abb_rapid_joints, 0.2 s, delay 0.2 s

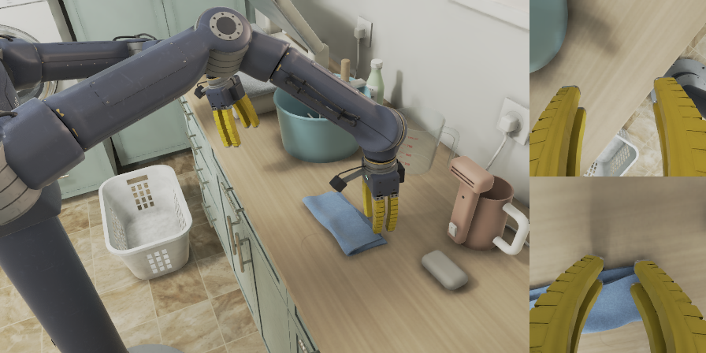R joints 101 -15 129 75 47 63 138, 694 -382 30, 2 -9 -100, -40 -91 7, 33. L joints 69 24 -69 108 106 -113 56, 567 18 100, 16 -23 -96, -85 -53 -1, 78. Camera 161 -880 740, 36 69 -63, 86 -51 -7
T_ROB_R: MoveAbsJ [100.6,-14.7,129.3,74.5,47.5,63.5,138.3], vmax, fine, tool0;
T_ROB_R: g_MoveTo 33.0;
T_ROB_L: MoveAbsJ [69.0,24.0,-68.9,108.5,105.7,-112.9,56.3], vmax, fine, tool0;
T_ROB_L: g_MoveTo 78.4;

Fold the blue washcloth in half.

T_ROB_R: MoveAbsJ [98.8,-14.5,129.2,73.8,49.4,61.9,138.3], vmax, fine, tool0;
T_ROB_R: g_MoveTo 32.2;
T_ROB_L: g_MoveTo 78.0;
